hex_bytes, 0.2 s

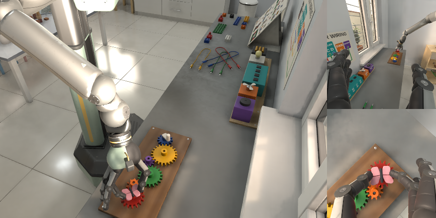R -90 635 385, 15 89 -43, -90 -5 -42, 33, tips 0 -26 145, 23 79 145, 0 24 146, -23 78 145. L 178 303 1233, -1 7 -100, -99 12 1, 126, tips 0 76 145, 23 -74 147, 0 -74 147, -23 -74 147. Camera 714, 0 65 76, 100 0 0

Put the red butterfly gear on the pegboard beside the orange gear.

8007FF800800800800DBC8007E780680080F7F280081F80C800813800800800800800800800000800800800800800800800800800800800800
